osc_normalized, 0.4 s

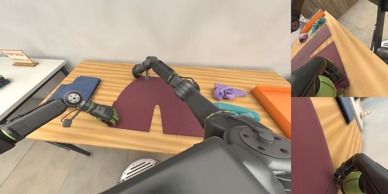R 715 -216 19, 38 -19 -90, 47 88 1, 0, tips 18 45 123, 23 57 127, 4 52 125, -12 48 122, -28 50 109. L 388 65 14, -2 -5 -100, 47 88 -6, 19, tips 15 -33 123, 21 -66 124, 4 -68 124, -13 -65 122, -27 -67 109. Base. Head -22 50. Camera 93 -29 529, 59 -24 -77, -38 -93 0

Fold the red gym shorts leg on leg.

[0.000, 0.000, 0.000, 0.000, 0.000, 0.000, 1.00, 0.000, 0.000, 0.000, 0.000, 0.000, 0.000, 0.000, 0.000, 0.000, 0.000, 0.000, 0.000, 0.000, 0.000, 0.000, -0.011, -0.026, 0.003, 0.000, 0.000, 0.000, 1.00, 0.008, -0.093, -0.042, -0.006, 0.059, -0.018, -0.001, 0.040, -0.009, 0.000, 0.012, 0.000, -0.001, 0.015, 0.000, 0.000, 0.000, 0.000, 0.000, 0.000]
